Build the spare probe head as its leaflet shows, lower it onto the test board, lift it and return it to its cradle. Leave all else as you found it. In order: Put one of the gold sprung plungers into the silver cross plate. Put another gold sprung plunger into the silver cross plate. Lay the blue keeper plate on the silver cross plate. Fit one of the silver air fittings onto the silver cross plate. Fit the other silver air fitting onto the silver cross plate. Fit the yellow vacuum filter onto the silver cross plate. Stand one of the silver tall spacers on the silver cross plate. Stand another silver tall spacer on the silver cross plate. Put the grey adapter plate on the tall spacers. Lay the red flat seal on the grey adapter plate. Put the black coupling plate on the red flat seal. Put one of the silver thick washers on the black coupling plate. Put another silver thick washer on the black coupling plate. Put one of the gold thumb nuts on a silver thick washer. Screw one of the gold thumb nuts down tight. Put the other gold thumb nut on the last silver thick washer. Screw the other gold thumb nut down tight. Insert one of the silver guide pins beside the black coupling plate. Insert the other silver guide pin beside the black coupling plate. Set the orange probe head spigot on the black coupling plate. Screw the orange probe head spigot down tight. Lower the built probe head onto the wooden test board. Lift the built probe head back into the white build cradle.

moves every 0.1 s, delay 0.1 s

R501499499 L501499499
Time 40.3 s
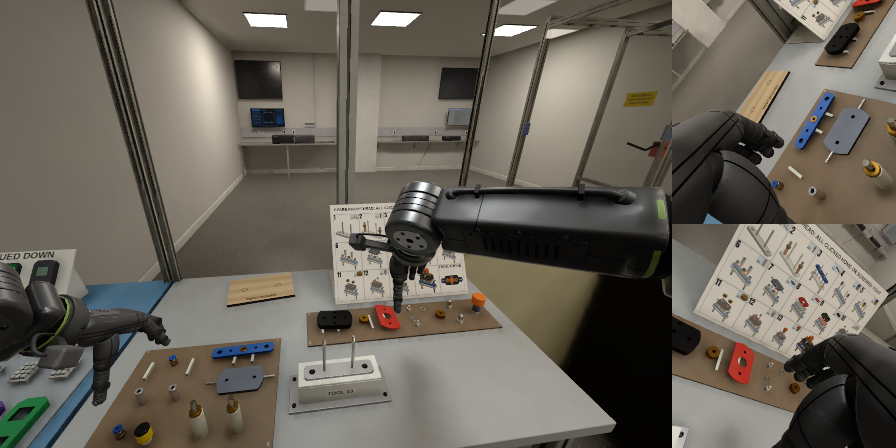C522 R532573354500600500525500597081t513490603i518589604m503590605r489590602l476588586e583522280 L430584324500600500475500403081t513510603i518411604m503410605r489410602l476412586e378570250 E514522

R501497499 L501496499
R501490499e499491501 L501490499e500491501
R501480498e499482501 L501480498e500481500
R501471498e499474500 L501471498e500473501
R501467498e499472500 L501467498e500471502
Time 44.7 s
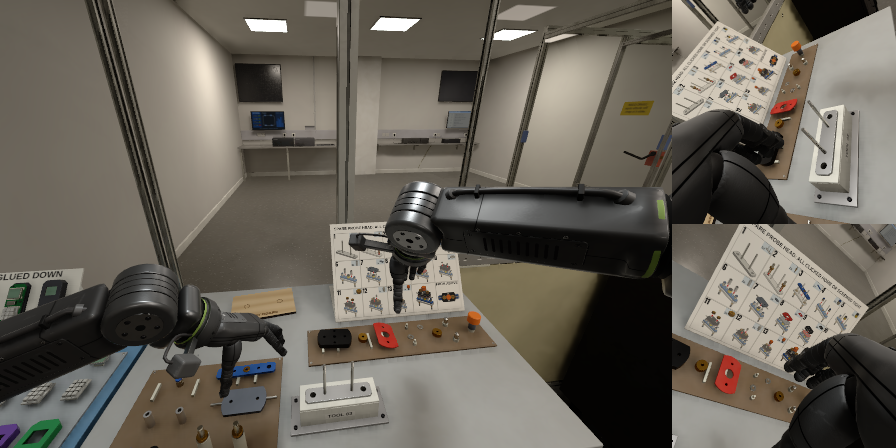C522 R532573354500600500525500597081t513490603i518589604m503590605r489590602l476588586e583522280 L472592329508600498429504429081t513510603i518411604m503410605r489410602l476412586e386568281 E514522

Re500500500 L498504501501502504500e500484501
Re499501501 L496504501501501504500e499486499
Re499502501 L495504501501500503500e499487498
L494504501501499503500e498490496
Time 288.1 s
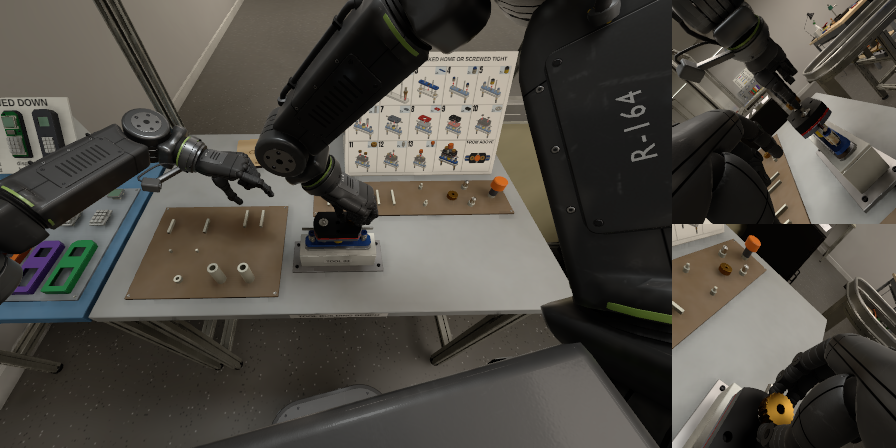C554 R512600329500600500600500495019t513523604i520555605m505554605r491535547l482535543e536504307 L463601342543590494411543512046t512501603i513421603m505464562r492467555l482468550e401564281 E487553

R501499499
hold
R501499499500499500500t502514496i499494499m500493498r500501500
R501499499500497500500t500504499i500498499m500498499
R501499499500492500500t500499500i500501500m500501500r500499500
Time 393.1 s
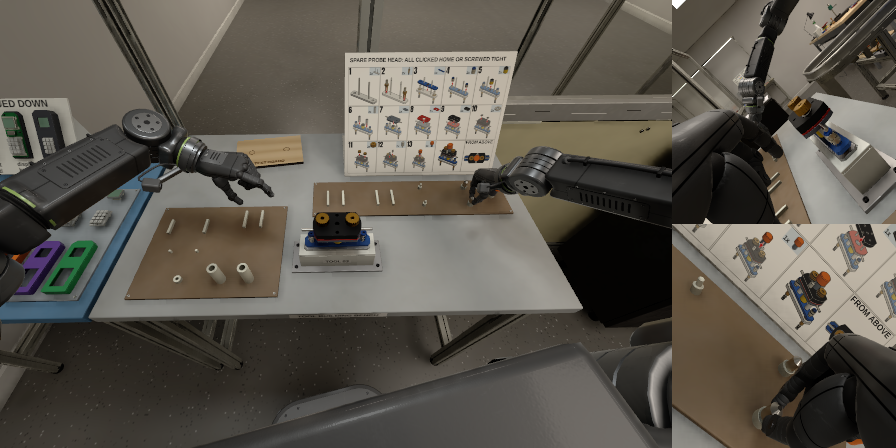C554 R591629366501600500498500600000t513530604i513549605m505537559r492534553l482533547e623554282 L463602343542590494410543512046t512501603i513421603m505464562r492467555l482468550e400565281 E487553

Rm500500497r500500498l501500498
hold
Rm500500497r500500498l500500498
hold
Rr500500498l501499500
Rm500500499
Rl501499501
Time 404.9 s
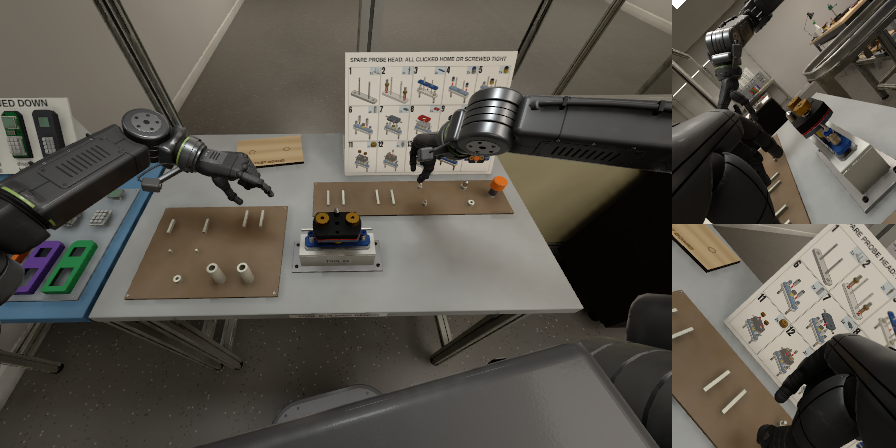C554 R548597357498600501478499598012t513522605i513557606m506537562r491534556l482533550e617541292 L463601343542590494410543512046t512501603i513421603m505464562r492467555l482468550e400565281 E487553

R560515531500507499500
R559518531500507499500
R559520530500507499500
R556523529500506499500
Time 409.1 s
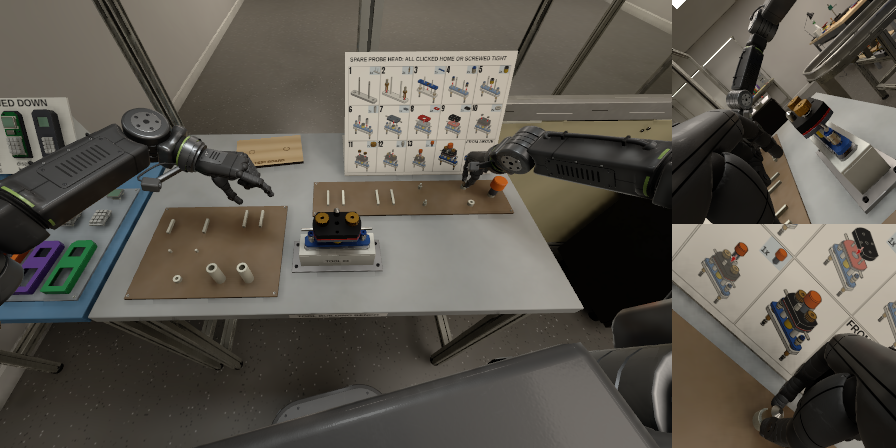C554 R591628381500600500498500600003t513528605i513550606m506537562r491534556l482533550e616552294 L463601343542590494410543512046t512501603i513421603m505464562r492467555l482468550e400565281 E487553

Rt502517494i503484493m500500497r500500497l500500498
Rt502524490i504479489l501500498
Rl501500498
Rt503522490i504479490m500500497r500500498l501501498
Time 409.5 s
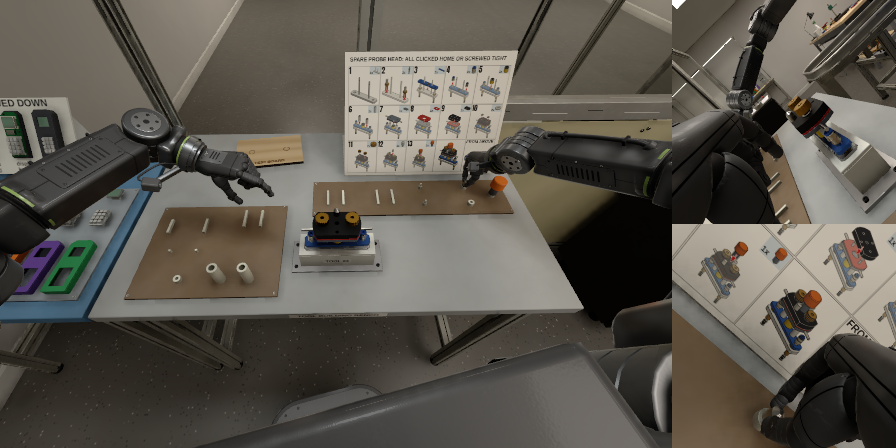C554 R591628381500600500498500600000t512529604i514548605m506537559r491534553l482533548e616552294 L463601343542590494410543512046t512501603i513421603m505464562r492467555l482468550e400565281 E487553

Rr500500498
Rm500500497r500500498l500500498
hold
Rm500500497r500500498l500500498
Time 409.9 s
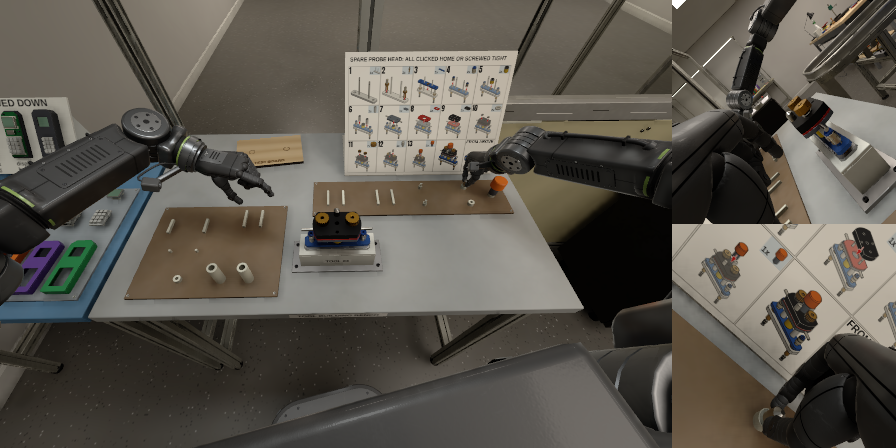C554 R591628381500600500498500600000t512530604i513548605m506537556r491534551l482533546e616552294 L463601343542590494410543512046t512501603i513421603m505464562r492467555l482468550e400565281 E487553

hold
Rt505522491r500501498l501499500
hold
hold
Rt504522491
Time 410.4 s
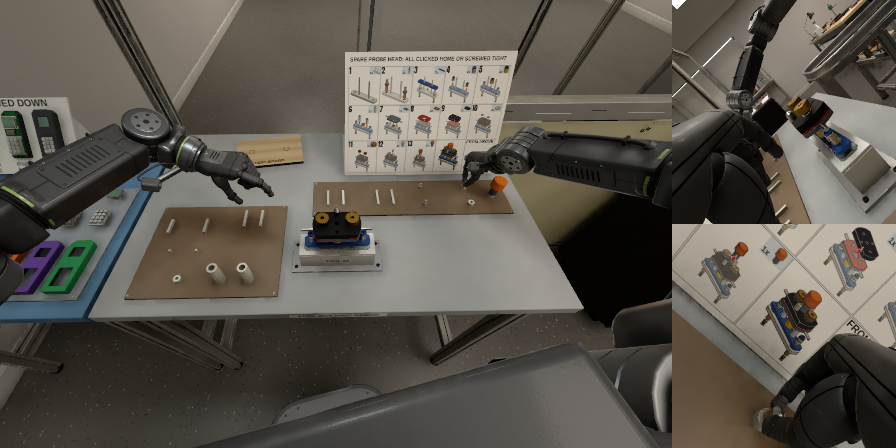C554 R591628381500600500498500600000t512530604i513548605m506537554r492534549l482533545e616552294 L463601343542590494410543512046t512501603i513421603m505464562r492467555l482468550e400565281 E487553

hold
Rt503522491
hold
hold
hold
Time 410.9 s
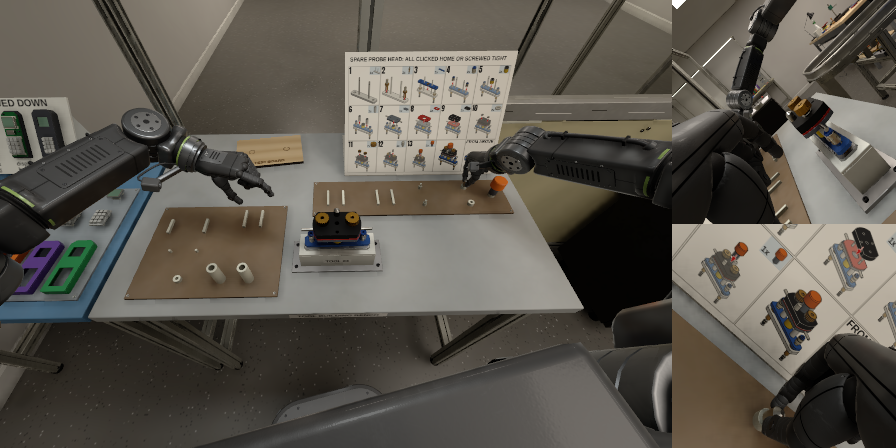C554 R591628381500600500498500600000t512529604i513548605m506537554r492534549l482532545e616552294 L463601343542590494410543512046t512501603i513421603m505464562r492467555l482468550e400565281 E487553

hold
R500493499
R499487499
R498477498500501500500
R495470496500503500500
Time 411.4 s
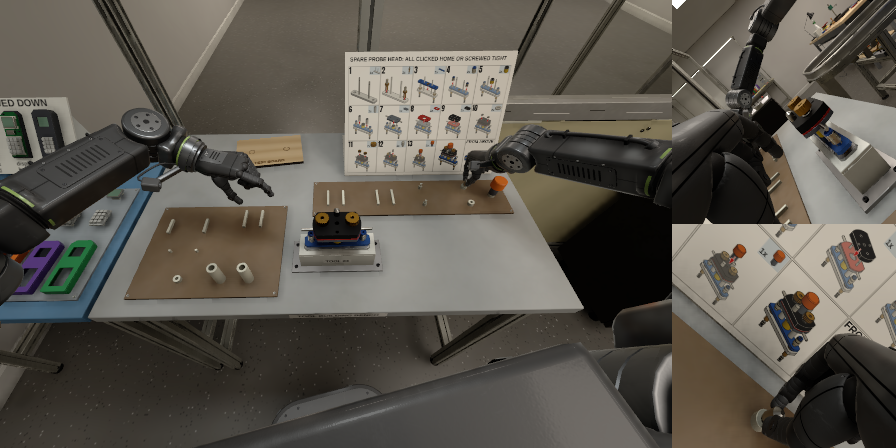C554 R591627381500600500498500600000t512529604i513548605m506537554r492534549l482532545e616551294 L463601342542590494410543512046t512501603i513421603m505464562r492467555l482468550e400565281 E487553

R489463492500506500500
R482459487500508500500
R471456480500509500500
R463456474500510500500
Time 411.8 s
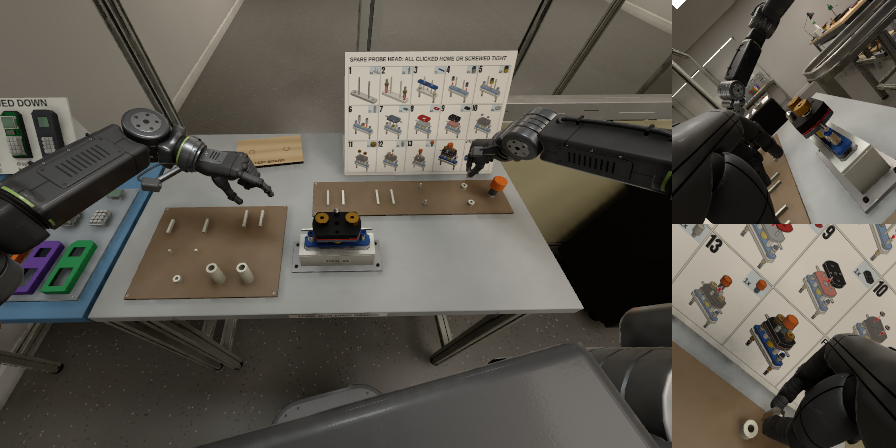C554 R588616380500600500504500600000t512530604i513548605m506537554r492534549l482532545e618549291 L463601342542590494410543512046t512501603i513421603m505464562r492467555l482468550e400565281 E487553

R455459470500510500500
R451463467500510500500
R447469464500510500500
R445472463500510500500
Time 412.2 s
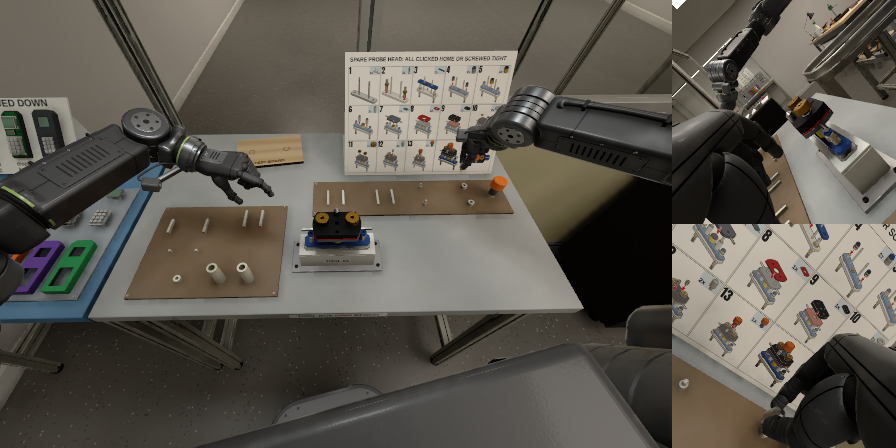C554 R575603371500600501515499599000t512530604i513548605m506537554r492534549l482532545e619547289 L463601343542590494410543512046t512501603i513421603m505464562r492467555l482468550e400565281 E487553

R444476462499510500500e483484522
R443479461499509500500e478475526
R441481461499509500500e469459530
R441484460499509500500e457442531
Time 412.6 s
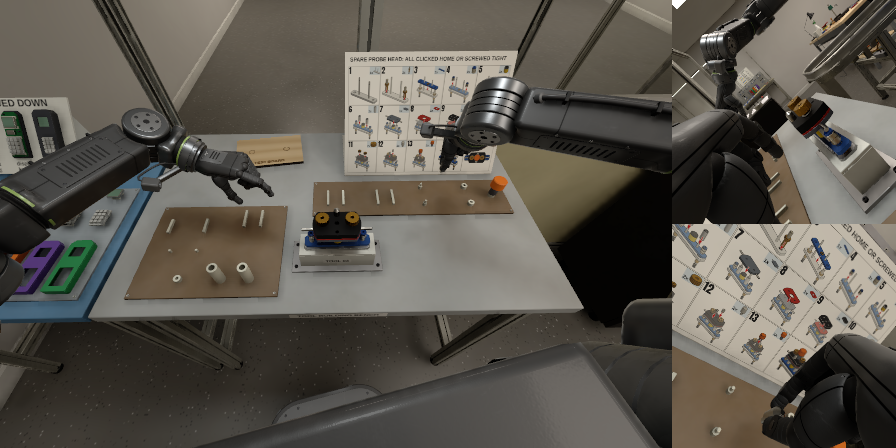C554 R558595360500600501526499597000t512530604i513548605m506537554r492534549l482532545e615543294 L463601343542590494410543512046t512501603i513421603m505464562r492467555l482468550e400565281 E487553

R442486460499510500500e445432530
R443487460499511499500e436431526
R444490460499511499500e428437522
R443492460500510499500e421442516
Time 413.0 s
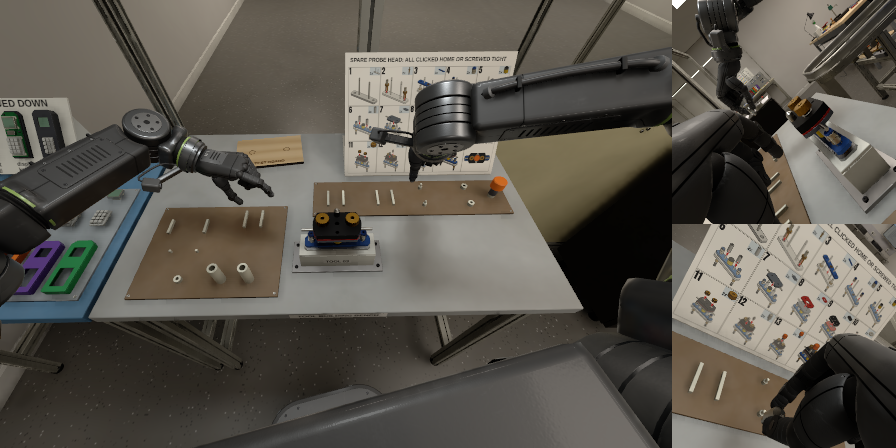C554 R539591347500600501535499594000t512530604i513548605m506537554r492534549l482532545e601524304 L463601343542590494410543512046t512501603i513421603m505464562r492467555l482468550e400565281 E487553

R442495460500510500500e413445509
R442497459499510500500e408449499
R445500461499510500500e408457492
R450504464499510500500e414468487
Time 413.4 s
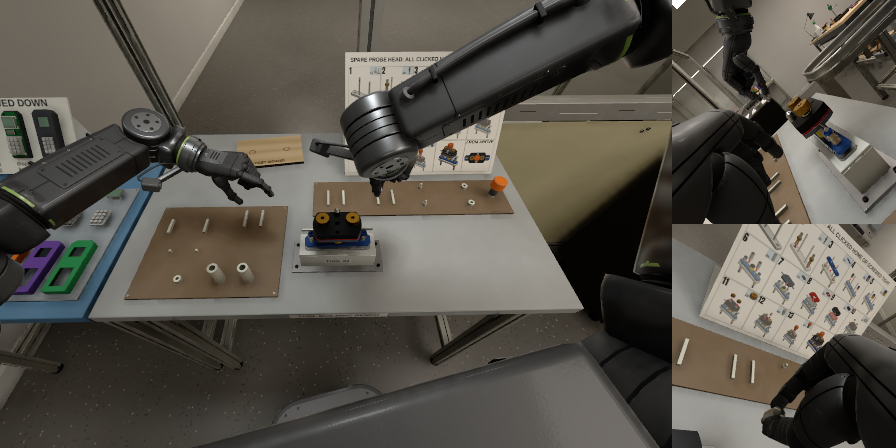C554 R521588335501600502546498589000t512530604i513548605m506537554r492534549l482532545e574506307 L463601342543590494411543512046t512501603i513421603m505464562r492467555l482468550e400565281 E487553

R458510471499509500500e429484491
R468515477499507501500e445498497
R480517485
R491517492
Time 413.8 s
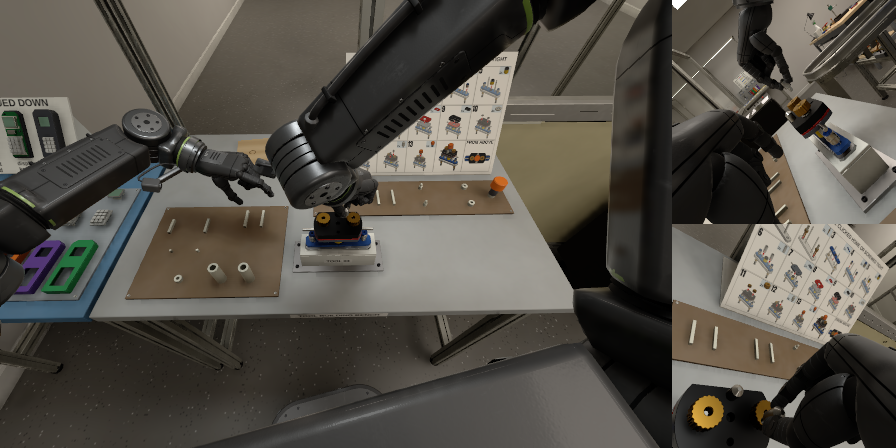C554 R507591326501600501555498584000t512530604i513548605m506537554r492534549l482532545e550498304 L463601343543590494411543512046t512501603i513421603m505464562r492467555l482468550e401565281 E487553

R498514497
R501511499500500500500
hold
hold
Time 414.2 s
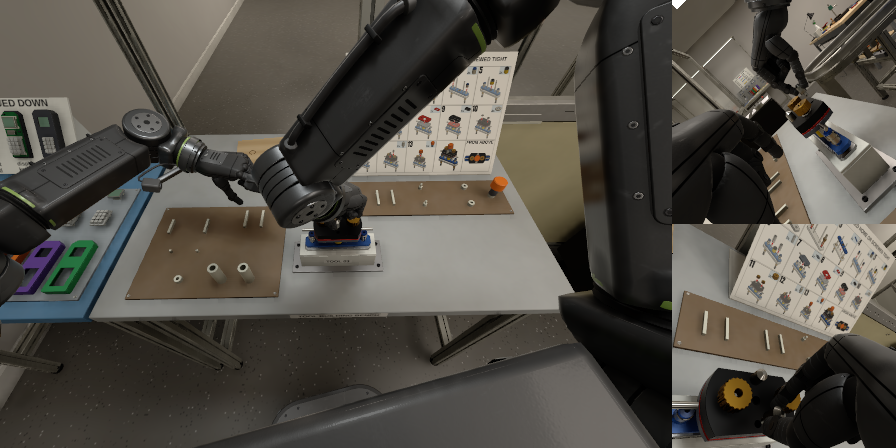C554 R504596324501600500556499583000t512530604i513548605m506537554r492534549l482532545e545500306 L463602343543590494411543512046t512501603i513421603m505464562r492467555l482468550e401565281 E487553

hold
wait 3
R502500499
hold
R502500499
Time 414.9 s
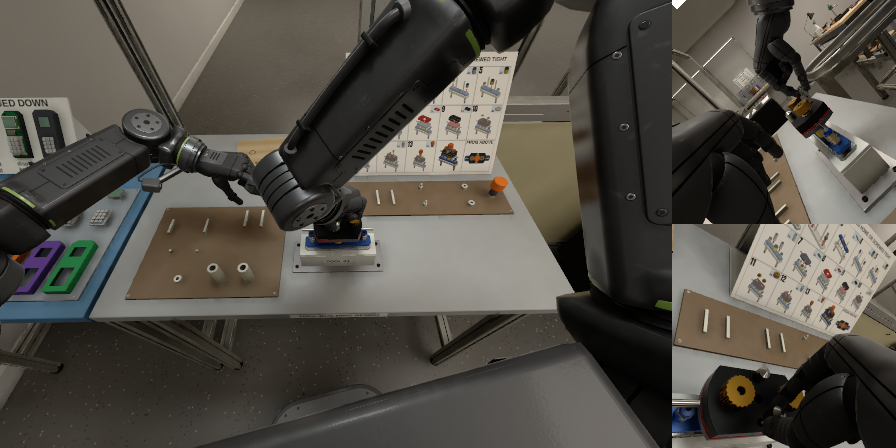C554 R504597324501600500556499583000t512530604i513548605m506537554r492534549l482532545e544501306 L463602343543590494411543512046t512501603i513421603m505464562r492467555l482468550e401565281 E487553

R502500499
hold
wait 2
R501502499502500500500
R501503499504500499500
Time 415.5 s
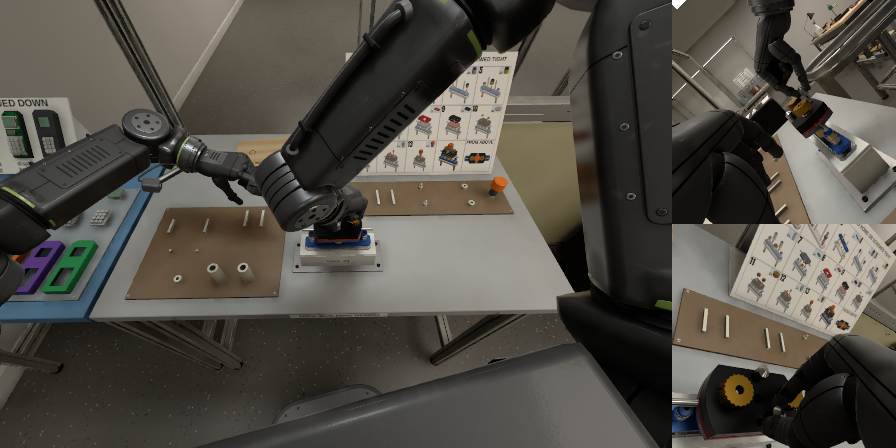C554 R504597324501600501556499583000t512530604i513548605m506537554r492534549l482532545e544501306 L463602343543590494411543512046t512501603i513421603m505464562r492467555l482468550e401565281 E487553

R501504499
R501504499
R501504500
R501504500
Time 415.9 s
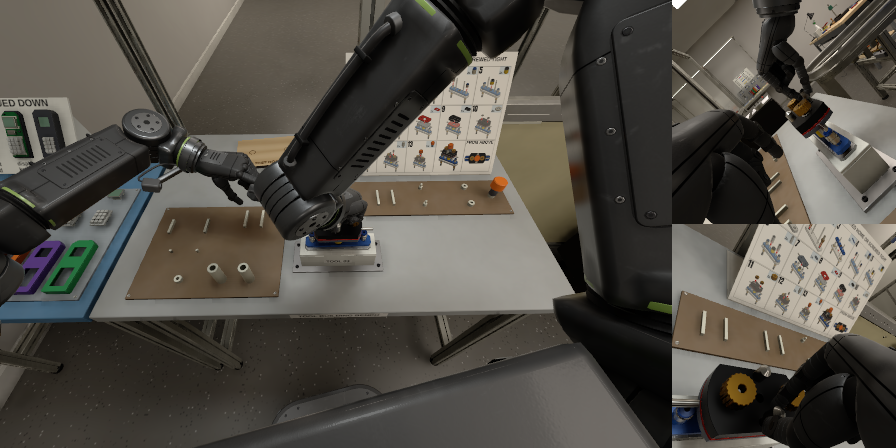C554 R505598324502600504556496583000t512530604i513548605m506537554r492534549l482532545e542501306 L463602343543590494411543512046t512501603i513421603m505464562r492467555l482468550e401565281 E487553

R501504499
R501504499
hold
hold
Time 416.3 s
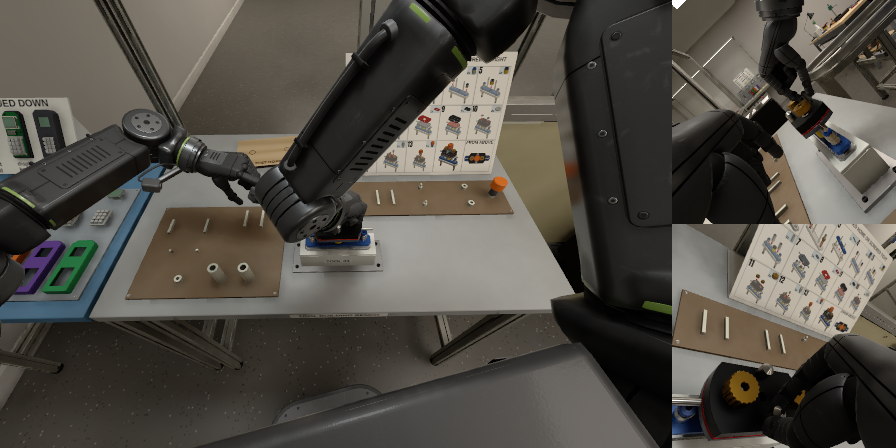C554 R504600324502600504556496583000t512530604i513548605m506537554r492534549l482532545e542502307 L463602343543590494411543512046t512501603i513421603m505464562r492467555l482468550e401565281 E487553

hold
R501502499500493500500
R501503498500487500500
R501503498500481500500
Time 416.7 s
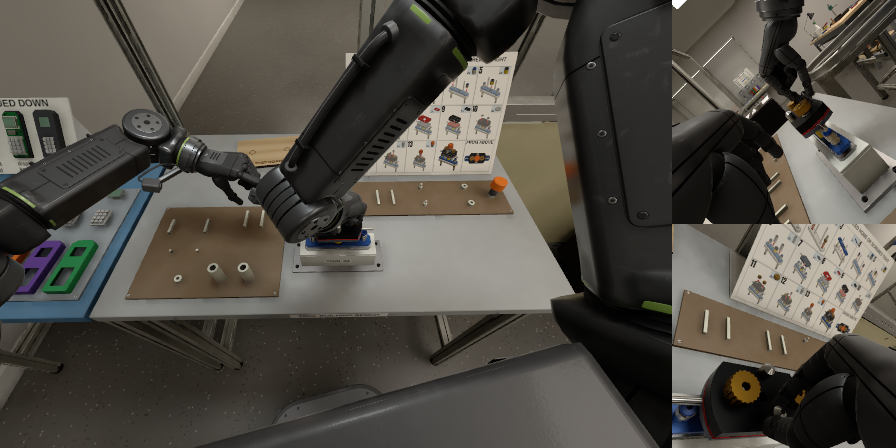C554 R504600324502600504553495585000t512530604i513548605m506537554r492534549l482532545e542502307 L463602343543590494411543512046t512501603i513421603m505464562r492467555l482468550e401565281 E487553

R501504498500479500500
R502504498500478500500e515503504
R502505498500478500500e522509510
R502505498500478500500e527513513
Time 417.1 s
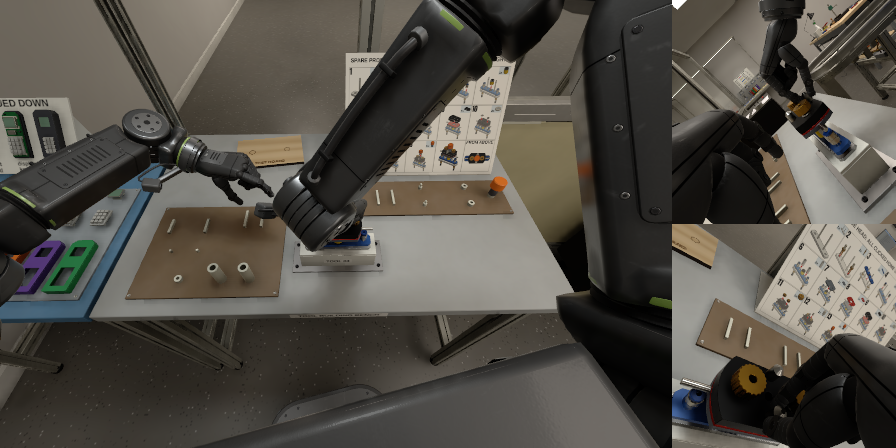C554 R504600324501600505533495594000t512530604i513548605m506537554r492534549l482532545e545502307 L463602343543590494411543512046t512501603i513421603m505464562r492467555l482468550e401565281 E487553

R502505498500478500500e527513513
R502505499500478501500e527513511
R502505499500478501500e525511508
R502505498500478500500
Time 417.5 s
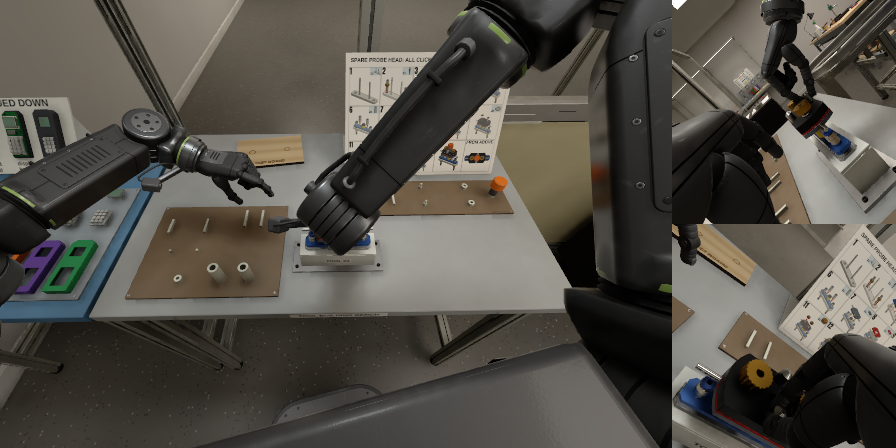C554 R504600324500600505509495599000t512530604i513548605m506537554r492534549l482532545e553504310 L463601343543590494411543512046t512501603i513421603m505464562r492467555l482468550e401565281 E487553

R501505498500478500500
R501504498500477500500e526510505
R501504498499477500500e532516507
R502504498499478500500e537522508
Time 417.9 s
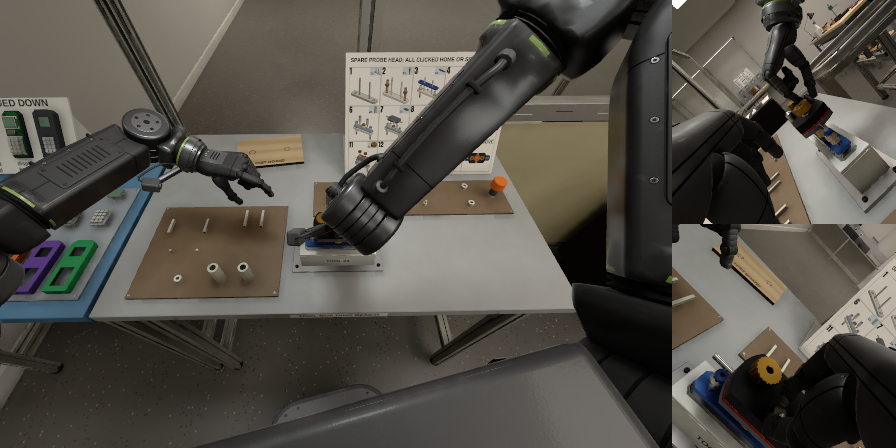C554 R504601324499600505485495599000t512530604i513548605m506537554r492534549l482532545e561506311 L463601343543590494411543512046t512501603i513421603m505464562r492467555l482468550e401565281 E487553

R502504499500479500500e537524507
R501502499500485500500e529520505
R501500499
hold
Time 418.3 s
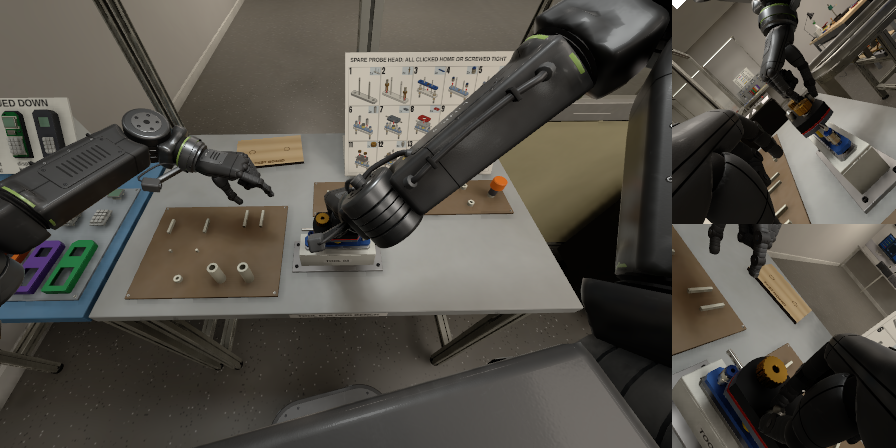C554 R504601323498600504465495593000t515530604i513548605m506537554r492534549l482532545e572512313 L463601343543590494411543512046t512501603i513421603m505464562r492467555l482468550e400565281 E487553

hold
hold
hold
Rt500511496i502489496
Rt499500500i500499500
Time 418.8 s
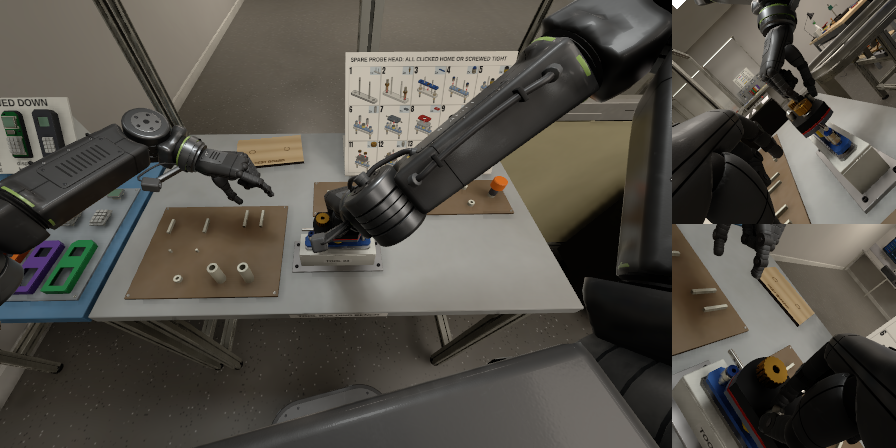C554 R505601323498600504463495593000t515530604i513548605m506537554r492534549l482532545e574513313 L463601343543590494411543512046t512501603i513421603m505464562r492467555l482468550e400565281 E487553

Rt500499500i500501500
Rt500498500i500501500
Rt500498500i500501499
Rt500497500i500502499
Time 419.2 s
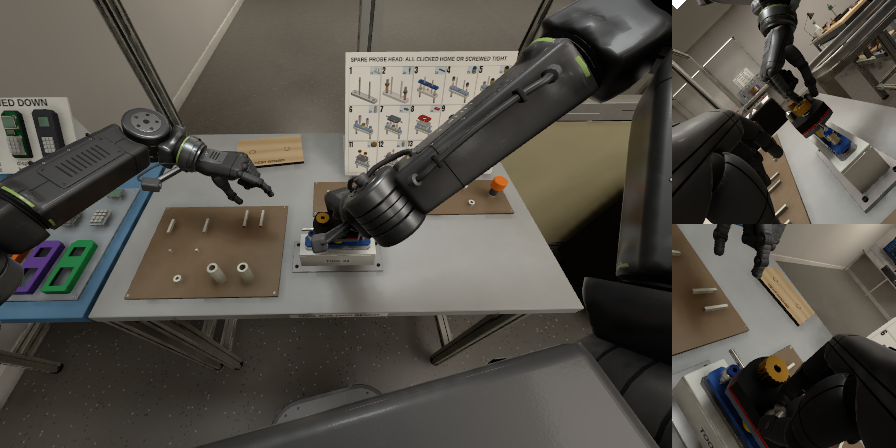C554 R505601323498600504463495593003t515528604i513551606m506537554r492534549l482532545e574513313 L463601343543590494411543512046t512501603i513421603m505464562r492467555l482468550e400565281 E487553

Rt499495500i499505499m500499502r500500502l500500501
R500499499i500505500m500500504l500500503
Rt498497500r500499505l500500502
Ri500501500m500500502
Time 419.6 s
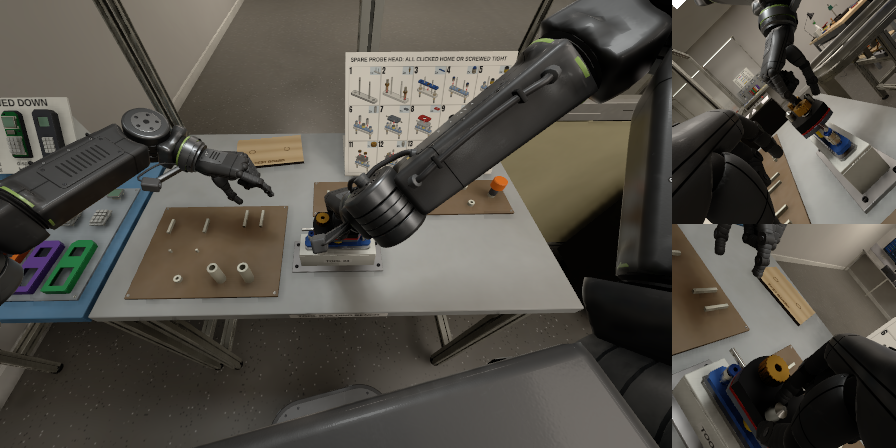C554 R505601323498600504463495593010t514524604i513555605m506536557r492534551l482532547e574513313 L463601343543590494411543512046t512501603i513421603m505464562r492467555l482468550e400565281 E487553

R500496499m500500502r500500504l500500502e505504501
R500492499r500500502e509503500
R500487499e512502498
R500484499m499500502l500500501e512500496
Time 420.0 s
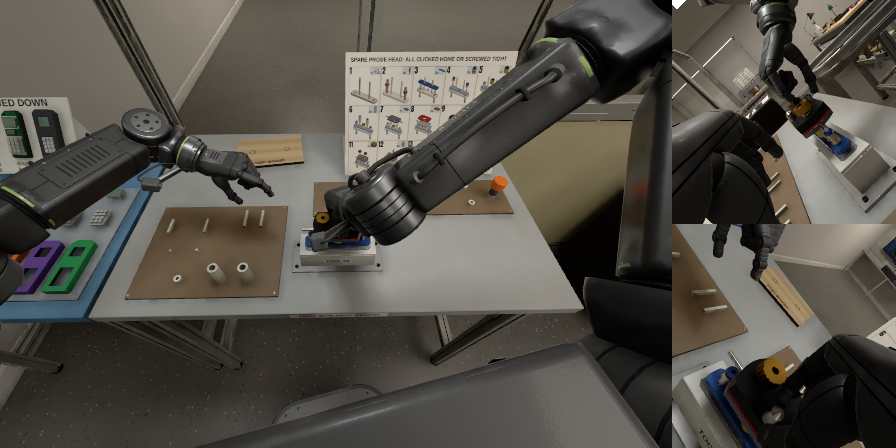C554 R505600323498600504463495593011t513523604i513556605m506536559r492534555l482532549e575514313 L463601343543590494411543512046t512501603i513421603m505464562r492467555l482468550e401565281 E487553

R501486499e511499496
R501491498
Rm500500502
R500498499
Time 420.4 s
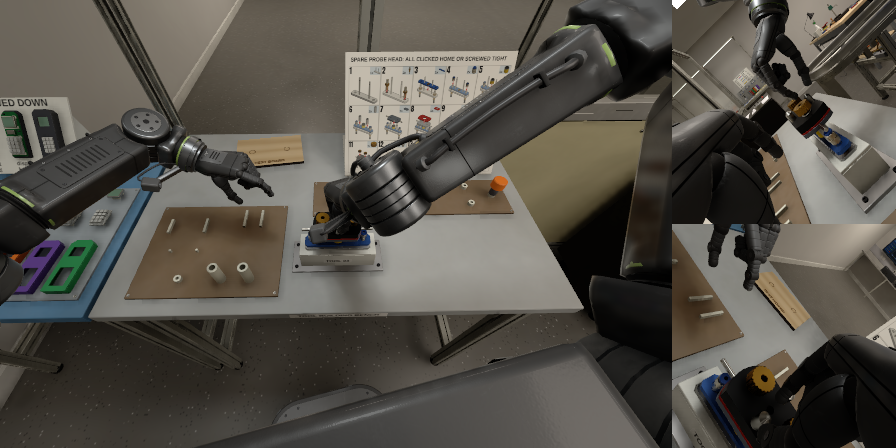C554 R505596323498600504463495593011t513523604i513556605m505536560r492534555l482532550e578514312 L463601343543590494411543512046t512501603i513421603m505464562r492467555l482468550e400565281 E487553

hold
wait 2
Rt500497501i500505502m500500504
Rt499487502i501514502m499504518
Rt500475501i503525501m498522536
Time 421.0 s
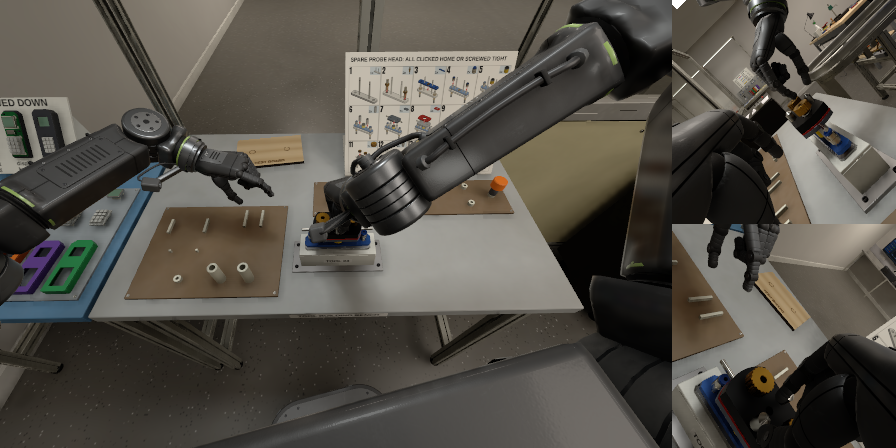C554 R505595323498600504463495593013t513521605i513559606m505536564r492534555l482532550e578513311 L463601343543590494411543512046t512501603i513421603m505464562r492467555l482468550e400565281 E487553

Rt500471498i506527498m498542539
Rt501478497m500549525
Ri505509497m502533508
Rt500495499m502518500
